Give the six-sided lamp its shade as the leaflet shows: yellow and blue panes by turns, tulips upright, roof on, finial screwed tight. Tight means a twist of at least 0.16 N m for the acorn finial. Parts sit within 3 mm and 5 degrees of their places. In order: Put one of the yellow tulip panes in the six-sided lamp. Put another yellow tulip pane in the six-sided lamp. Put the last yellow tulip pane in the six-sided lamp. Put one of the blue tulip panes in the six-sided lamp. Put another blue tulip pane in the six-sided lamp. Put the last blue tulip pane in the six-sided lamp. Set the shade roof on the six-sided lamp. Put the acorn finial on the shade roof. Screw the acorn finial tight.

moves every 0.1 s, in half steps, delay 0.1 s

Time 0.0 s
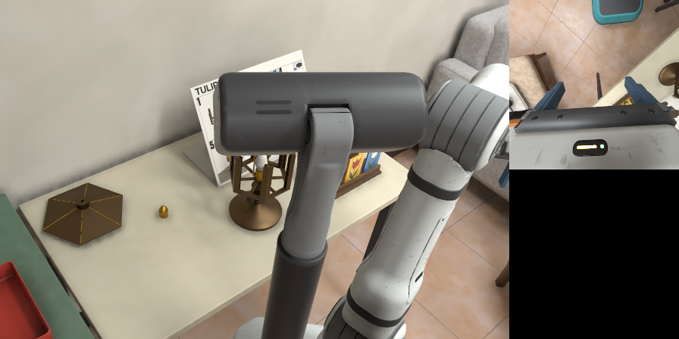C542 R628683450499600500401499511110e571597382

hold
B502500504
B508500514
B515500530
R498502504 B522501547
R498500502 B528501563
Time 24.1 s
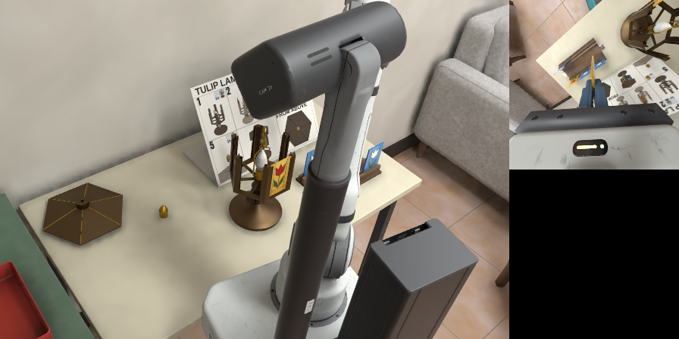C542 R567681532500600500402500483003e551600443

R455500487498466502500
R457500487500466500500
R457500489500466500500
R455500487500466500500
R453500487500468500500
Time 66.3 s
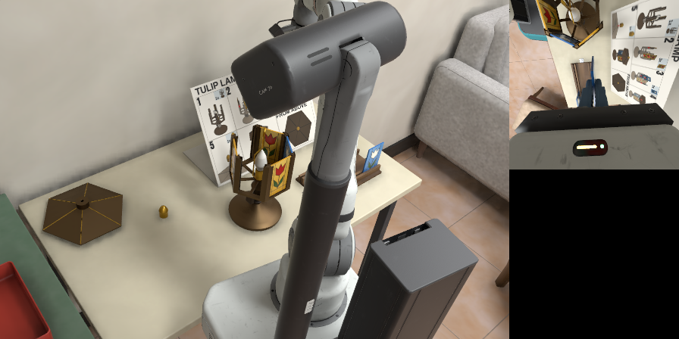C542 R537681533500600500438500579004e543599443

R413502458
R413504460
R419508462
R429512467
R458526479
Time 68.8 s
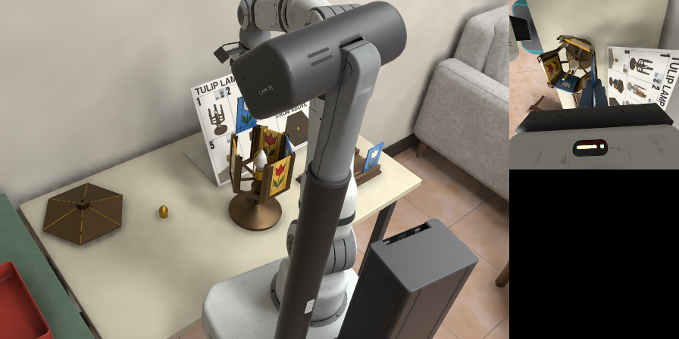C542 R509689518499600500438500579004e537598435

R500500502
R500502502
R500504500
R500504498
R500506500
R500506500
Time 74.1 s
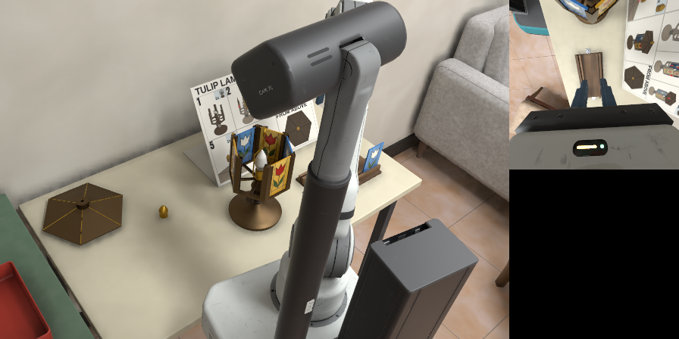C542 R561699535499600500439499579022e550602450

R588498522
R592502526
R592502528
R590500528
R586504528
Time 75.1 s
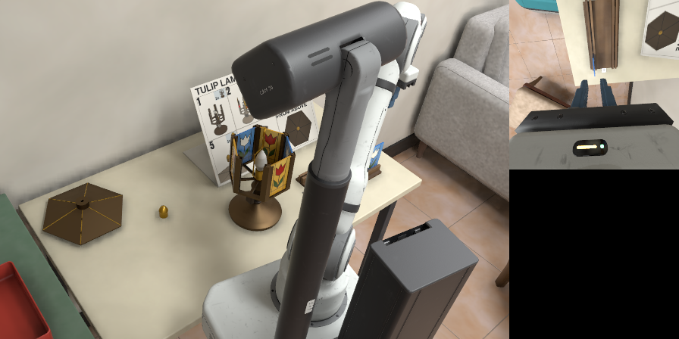C542 R606705548499600500439499579022e570616468

R510590503
R508590503
R504590504
R500590502
R500584502
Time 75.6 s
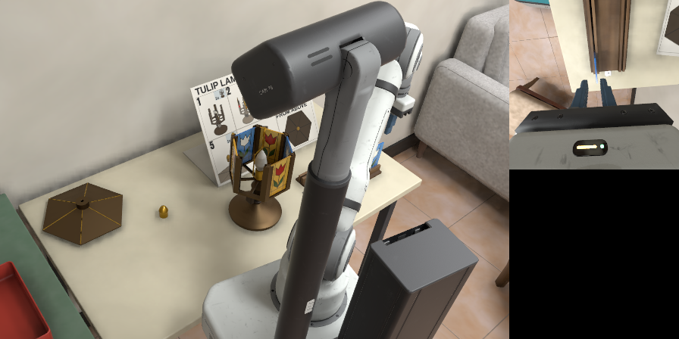C542 R609730550499600500439499579022e575624477

R500576502
R500560502
R498544502
R498522502
hold
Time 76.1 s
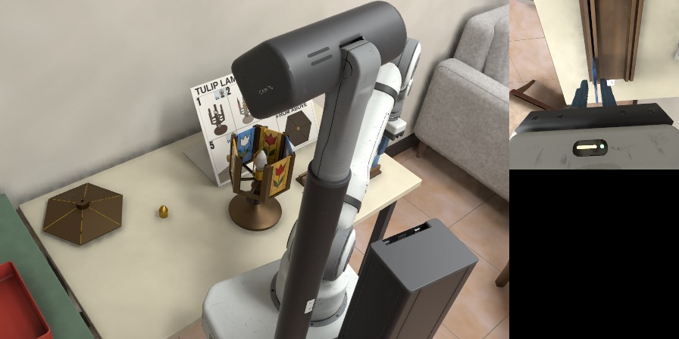C542 R609749550499600500439499579022e578633484

hold
hold
R498500502500500500494
hold
hold
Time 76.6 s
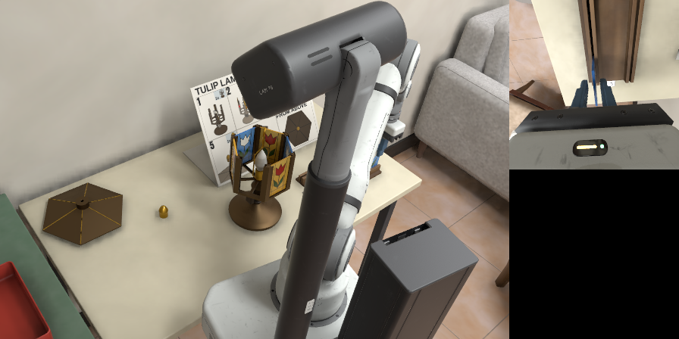C542 R609750551499600500439499579022e578633484

R500500500500500500494
R500500500500500500494
hold
R500498500500500500497
hold
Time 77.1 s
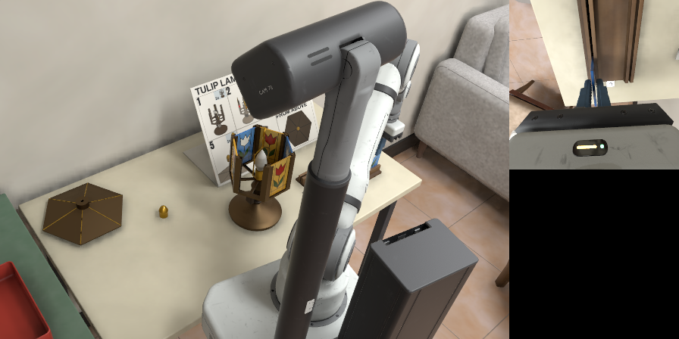C542 R609750551499600500439499579009e578633484

R500500500500500500497
R500500500
hold
R500498500500500500504
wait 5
R500484498
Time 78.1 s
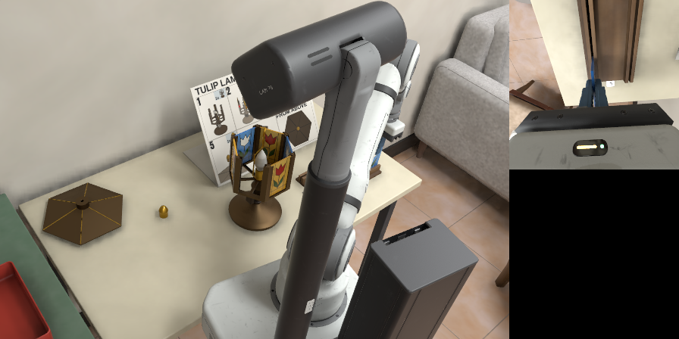C542 R609750551499600500439499579004e578633484

R500464498
R498442498
R498426500
R498414500
R500408500
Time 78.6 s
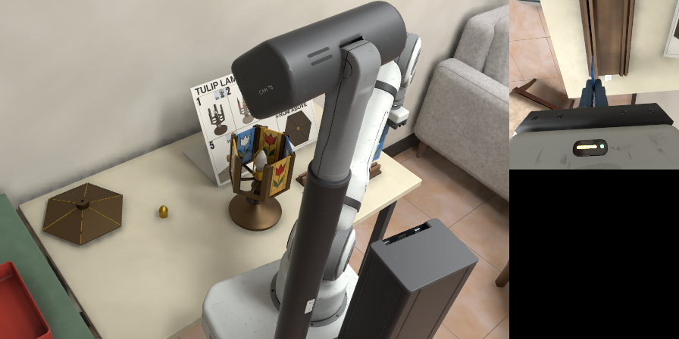C542 R609736551499600501439499579004e576628480

R500408500500502500500
R498408498500504500500
R494408496500508500500
R490406497500512500500
R488408495500516500500
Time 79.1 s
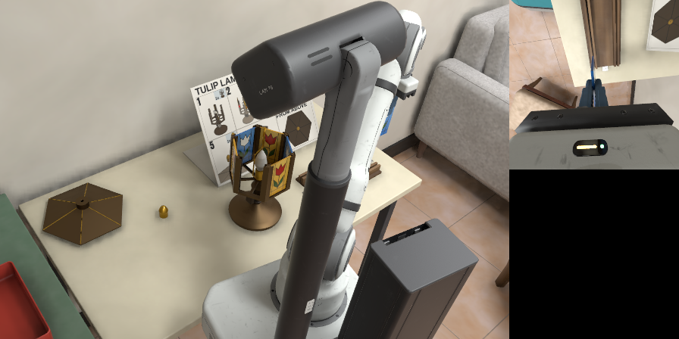C542 R607708550500600501444499583004e571617470

R485410493500520500500
R479410485498522500500
R472412478498522500500
R460428467500522500500
R447450456500522500500
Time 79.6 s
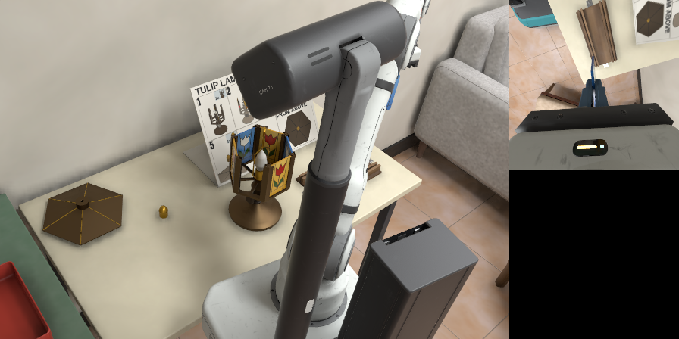C542 R602686546500600501459499591004e567611463

R434472447500522500500
R430488441500520502500
R432496439500518502500
R434500441500518500500
R432500441498520500500
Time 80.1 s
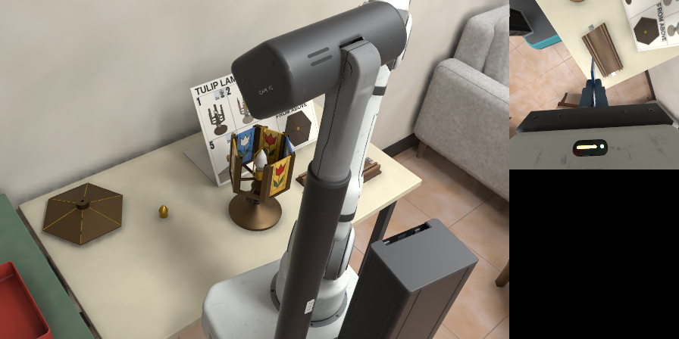C542 R584681531500600501478499597004e556601446

R430500441498520502500
R430498439500518502500
R427498437500518500500
R429498437500518500500
R434496441498518502500
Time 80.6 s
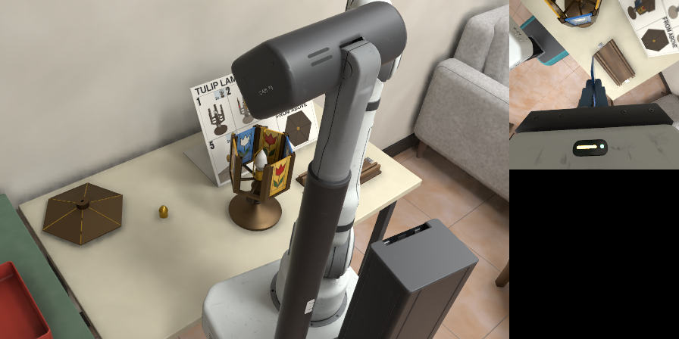C542 R564681514500600501496499600004e548596428

R432494441498518502500
R428494439500518500500
R428496439500518500500
R430498443500520502500
R425504453498520502500
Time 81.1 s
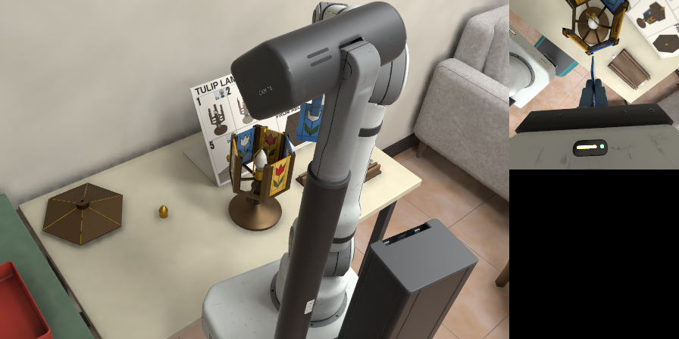C542 R544680496500600501516499599004e545595406

R415506462498520502500
R410506474500520500500
R411506484500518500500
R415508492500518502500
R425516495500516502500
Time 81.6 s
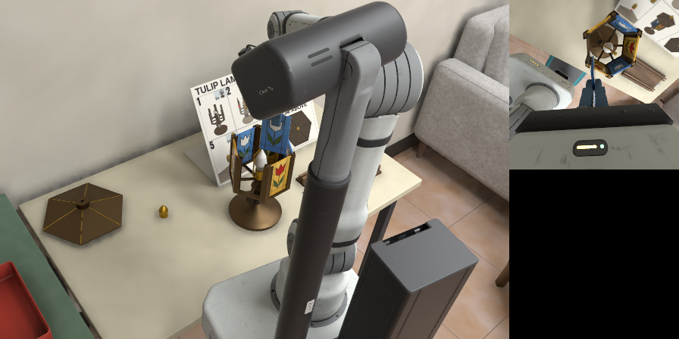C542 R523682489501600501531499595004e547595403

R452526497500510502500
R478532500
R494520500
R498506500
hold
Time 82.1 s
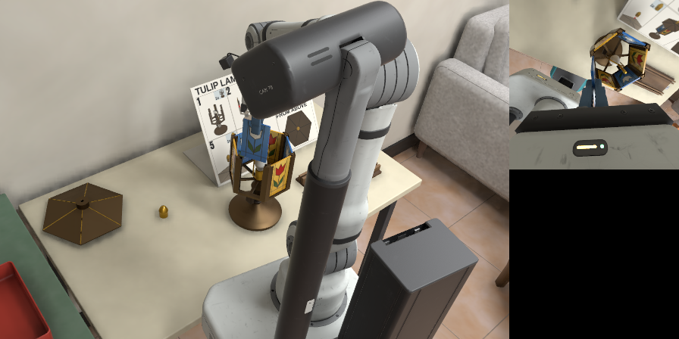C542 R514688488500600501537499593004e547595408

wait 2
R500500500
R500502500
hold
R500502500
R500502498
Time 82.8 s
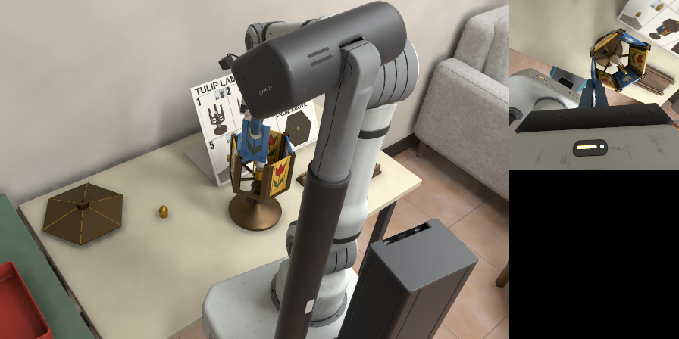C542 R514689488500600501537499593004e546595408

hold
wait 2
R500500500
R500502500
R500504500
R500506500
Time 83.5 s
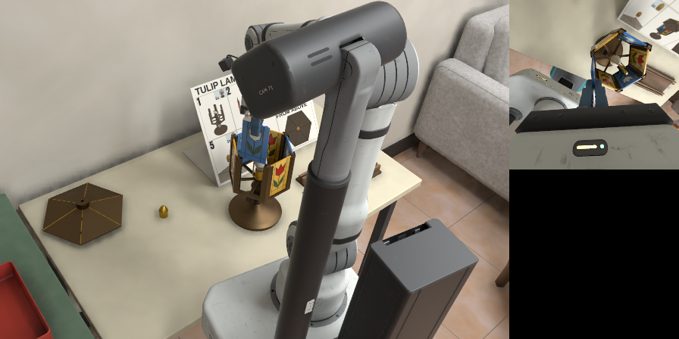C542 R514689488500600501537499593004e547595408

R500506498
R500504498
R500504498
R500504500
R500502500
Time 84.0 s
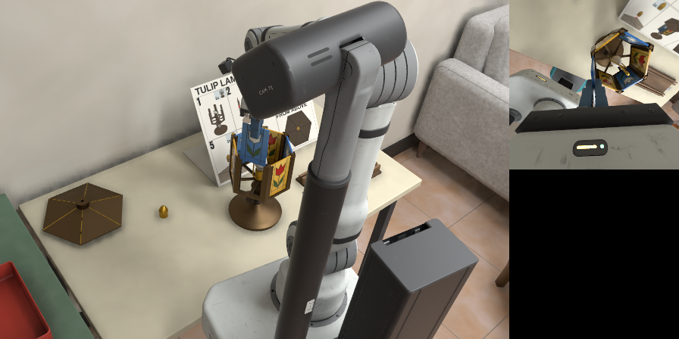C542 R514691488500600501537499593004e546595409

hold
hold
R500506500
R500514500
R498524498
R498530498
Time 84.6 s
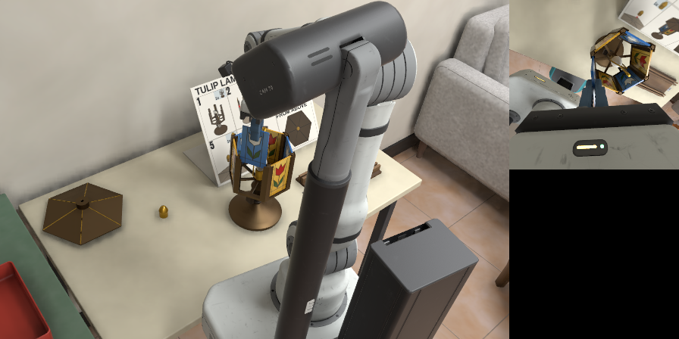C542 R514693488501600501537499593004e546595409

R500534498
R502536500
R502536500
R502536500
R500536500
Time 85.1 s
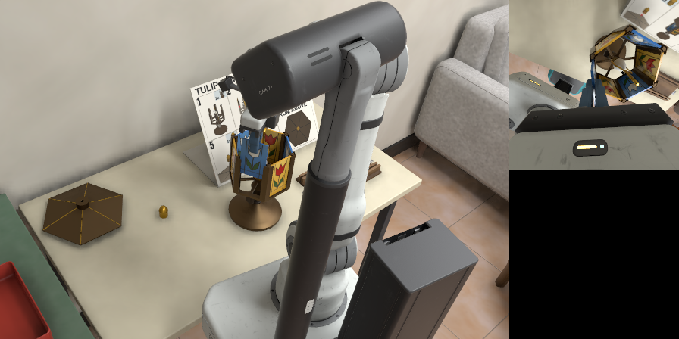C542 R514704488500600501537499593004e544595415

R500536500
R500536500
R498536500
R498534500
R500530500
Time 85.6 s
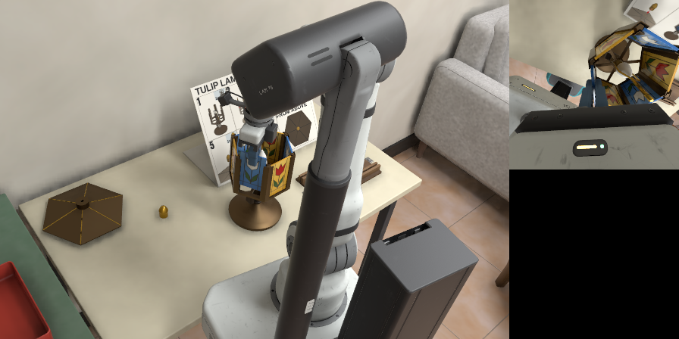C542 R514714488500600501537499593004e541595422

R500524500
R500518498
hold
hold
hold
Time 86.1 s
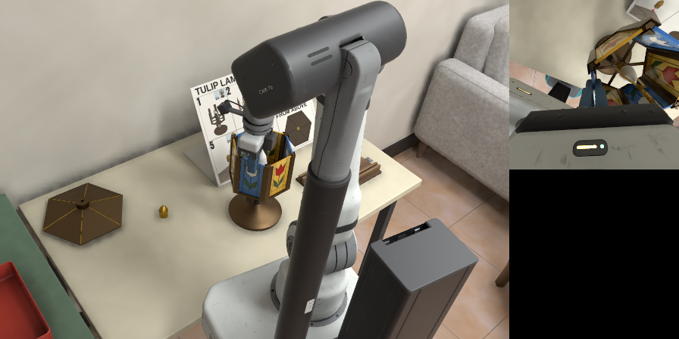C542 R514718488500600501537499593004e540595424

R500500498500500500518
hold
R500498498
hold
hold
hold
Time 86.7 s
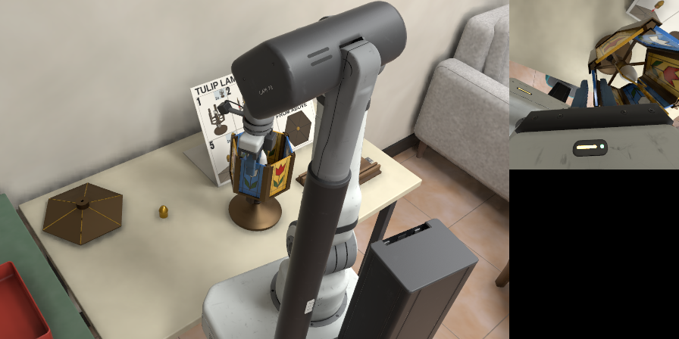C542 R514718488500600501537499593022e540595424

R500482500
R500464500
R498444498
R490434499498498500500
R466436502498492500500
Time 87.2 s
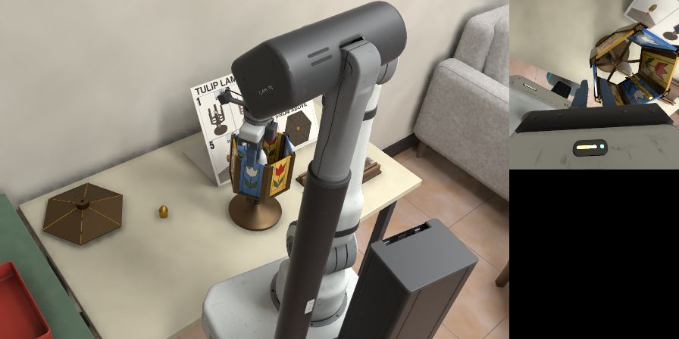C542 R513707488500600501537499593022e543595417

R440450506500484500500
R422472509500480500500
R414492508500478500505
R412502506500476500500
R412504504500474500510
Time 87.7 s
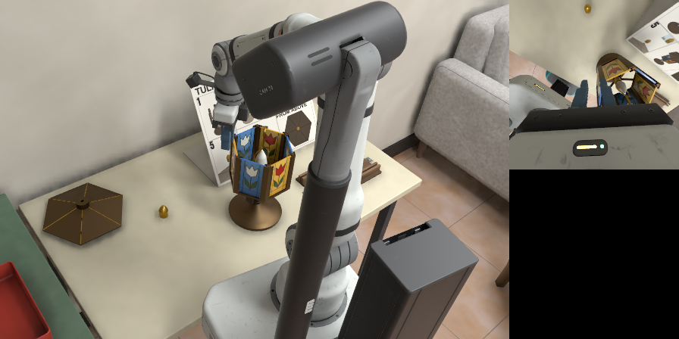C542 R495700489500600501521499598023e540595420

R412508502500474502500
R410514500498476502504
R412522502498476500500
R414528504500476500505
R420532504500476502500
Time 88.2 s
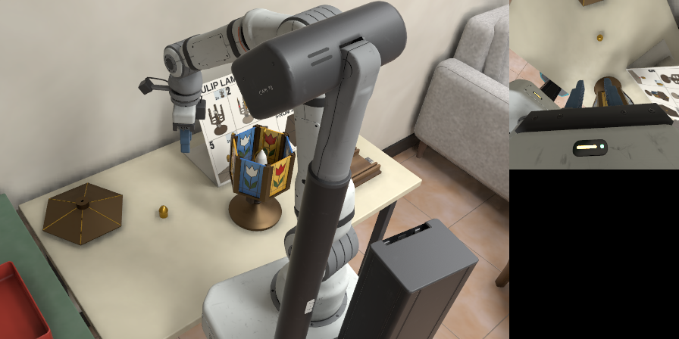C542 R468704490501600501495500600041e525599433

R424534503500478502504
R426536505500478502500
R426538505500476502505
R424538505500478502500
R418536504500478502504
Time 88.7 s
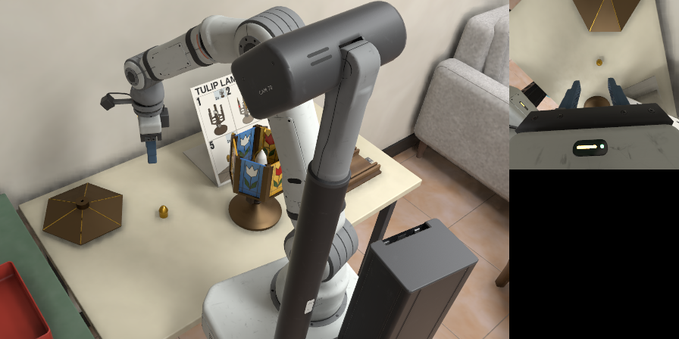C542 R448714491500600501474499597050e509606441

R416536504500476500500
R418536506500478500505
R418538506500478502500
R418538504500476502503
R418536504500478502500
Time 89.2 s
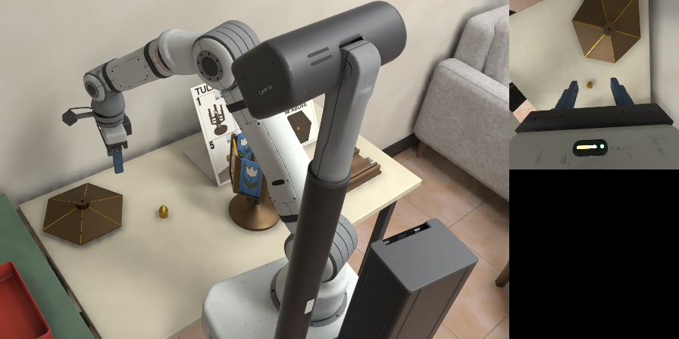C542 R427723493500600500455500589062e495615447

R418538506500478502500
R424546507500480502500
R432556505500482500500
R450562502
R468564502502496502500
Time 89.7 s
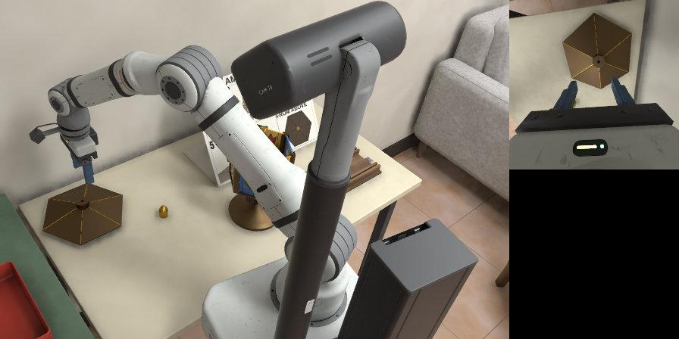C542 R407736494500600500440500580062e478631452

R482556503
R490544503
R496526500
R500508500
hold
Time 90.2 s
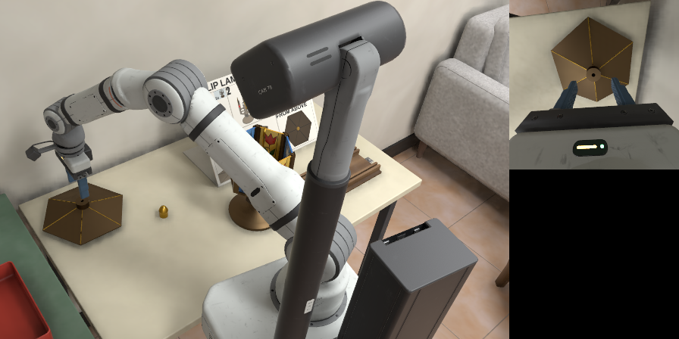C542 R403748494499600501439499579062e472640454

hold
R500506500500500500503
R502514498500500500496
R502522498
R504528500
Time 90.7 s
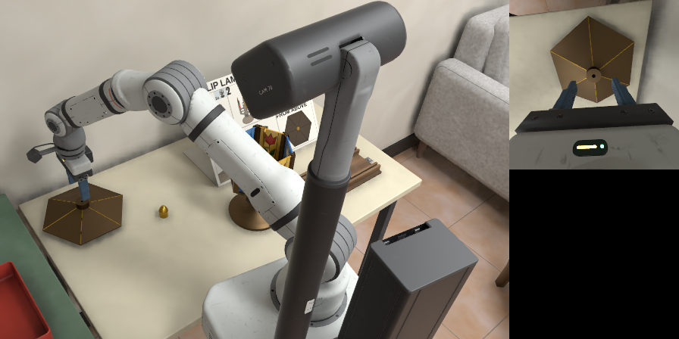C542 R403751494499600501439499579058e471641455

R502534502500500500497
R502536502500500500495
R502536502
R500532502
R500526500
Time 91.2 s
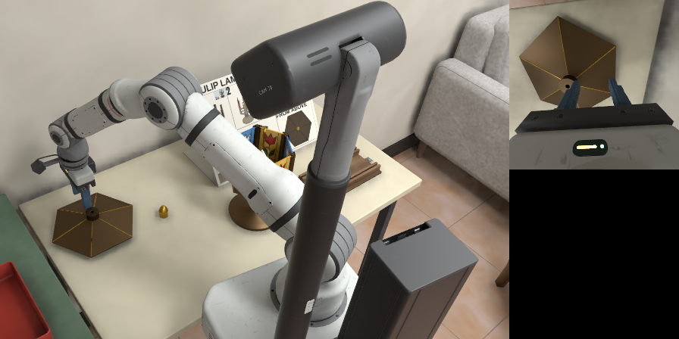C542 R404759495499600501439499579053e469645456

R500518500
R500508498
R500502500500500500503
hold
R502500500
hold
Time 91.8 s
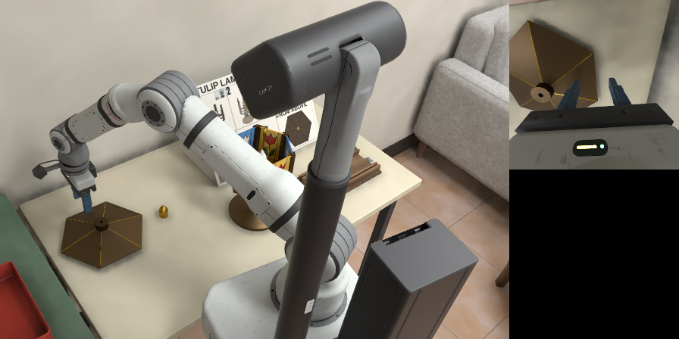C542 R403763495500600501439499579053e468648457

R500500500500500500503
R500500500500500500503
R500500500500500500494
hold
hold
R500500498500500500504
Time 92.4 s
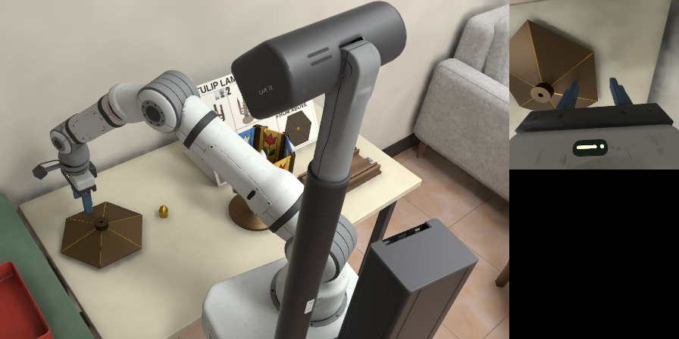C542 R404763495500600501439499579056e468648457

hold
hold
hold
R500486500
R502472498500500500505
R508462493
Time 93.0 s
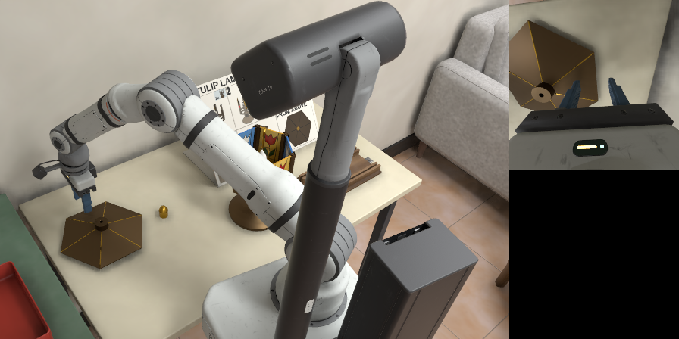C542 R403762495500600501439499579050e468647457

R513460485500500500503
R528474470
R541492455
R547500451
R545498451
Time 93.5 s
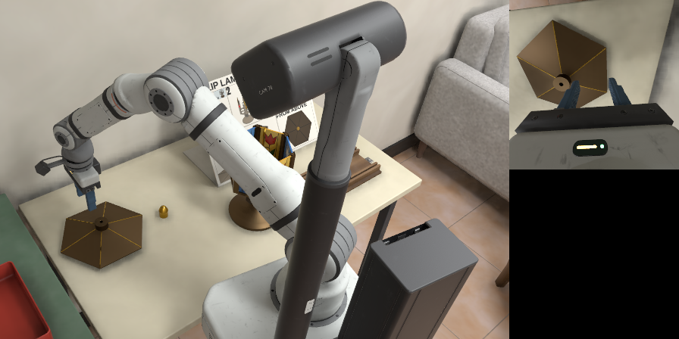C542 R409755488499600501439499579053e473637452

R541500453
R535504459500500500503
R522512476
R509518491
R504514498
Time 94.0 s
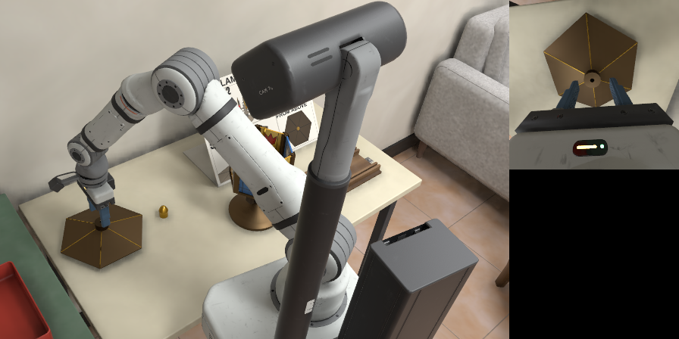C542 R419757477499600501439498579056e476630447

hold
hold
hold
hold
hold
R500504500500502500503
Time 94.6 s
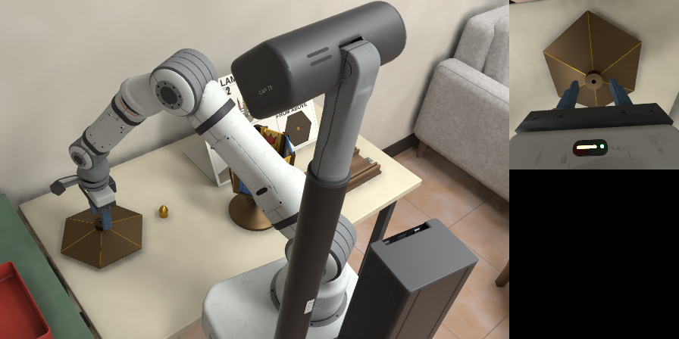C542 R420758477499600501439499579056e476630447

R500508500500502500495
R500512498
R500514498
R500516498500500500495
R500516500500500500495
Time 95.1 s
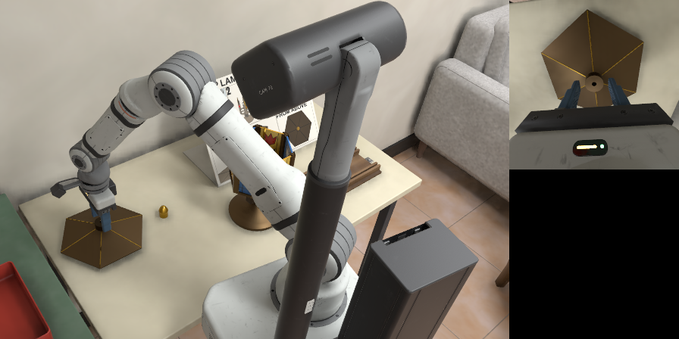C542 R420760477499600501440499580051e475632448

R500514500
R500510500
hold
R500502498
hold
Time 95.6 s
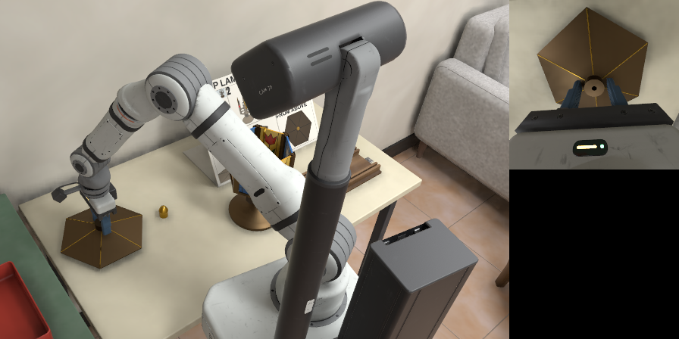C542 R419764477499600501440499580046e474634449

R500500500
R500498500500500500460
R500498500500500500460
R500500500500500500460
R500500500500500500460
R500500500500500500465
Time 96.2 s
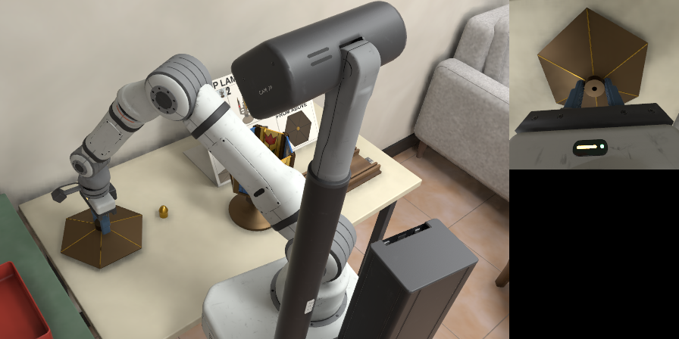C542 R419764477499600501440499580035e474634448

hold
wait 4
R500486500
R500468498
R500446500
R502432502
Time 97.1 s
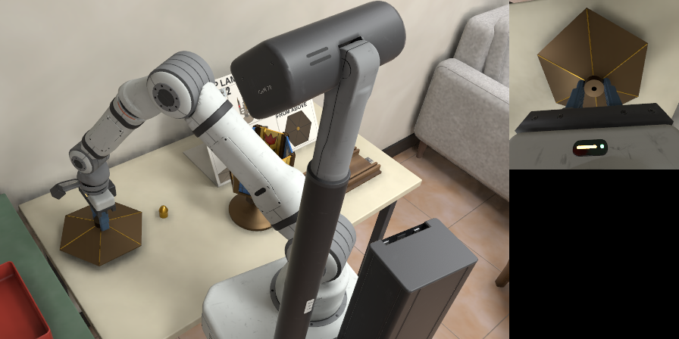C542 R419759476499600501440499580034e475632448

R504424504
R508422501
R512422501
R516422503
R520422505
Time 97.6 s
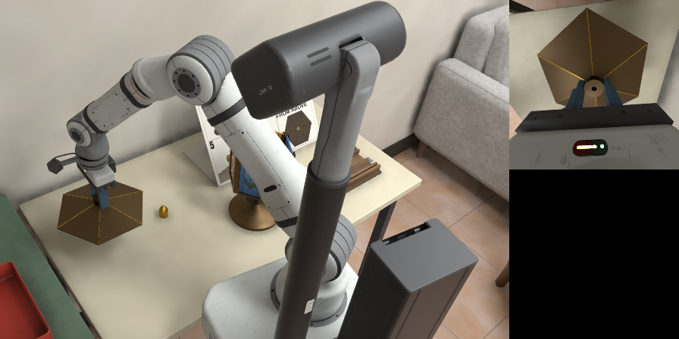C542 R421739477499600501440499580034e484621444

R522424504
R522424504
R523424506
R525424506
R524424504
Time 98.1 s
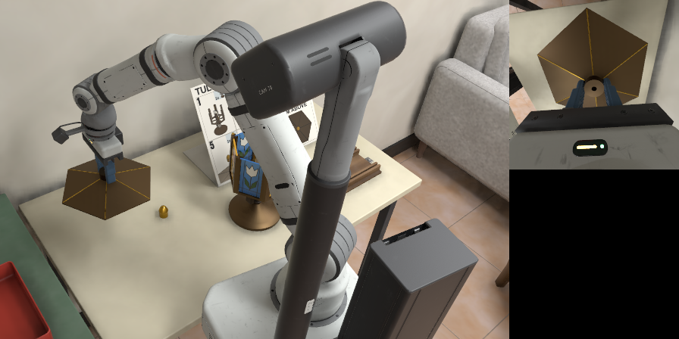C542 R427718479499600501440499580034e496612440

R525426506
R523426508
R523426506
R524426504
R531428508
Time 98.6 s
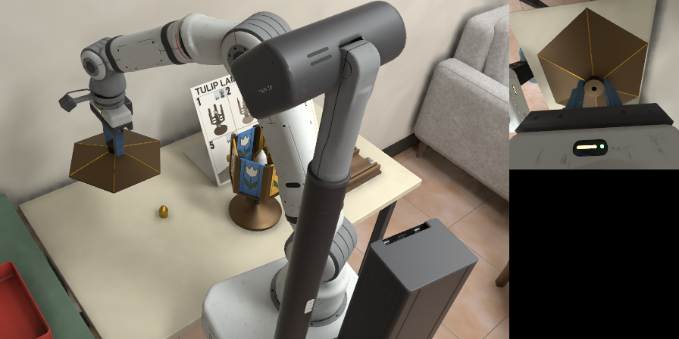C542 R435696480499600501440499580034e509604434

R539432511
R549442515
R557450518
R566464519
R574478519
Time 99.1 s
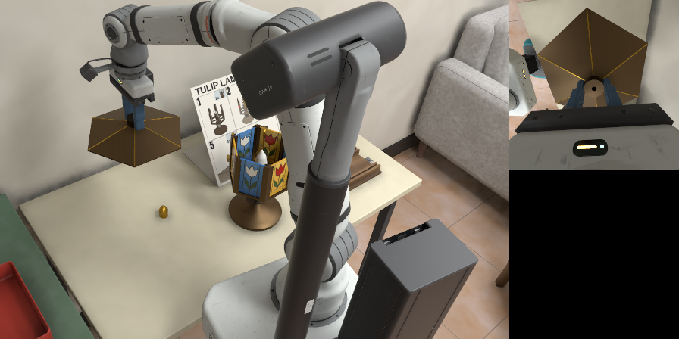C542 R449682485499600501440499580034e521599430

R578486519
R578490521
R578494521
R576496521
R574496519
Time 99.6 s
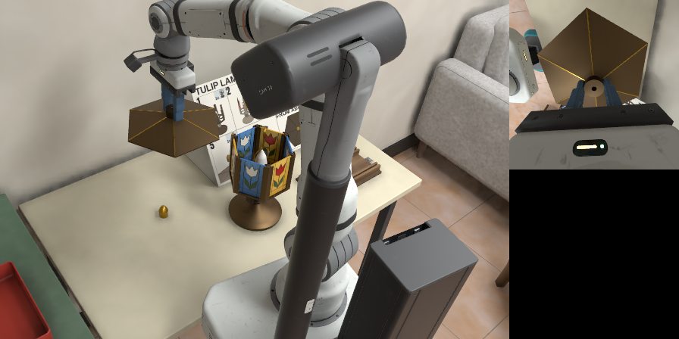C542 R468680490499600501440499580034e531597426

R572496519500498498500
R572498521
R572500521
R574498523
R576496523
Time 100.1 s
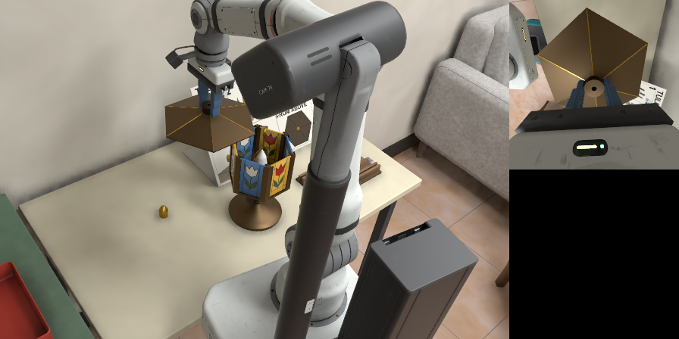C542 R490680496499600501439499579034e539595421

R578496523
R579496518
R579500516
R575502517
R567506517
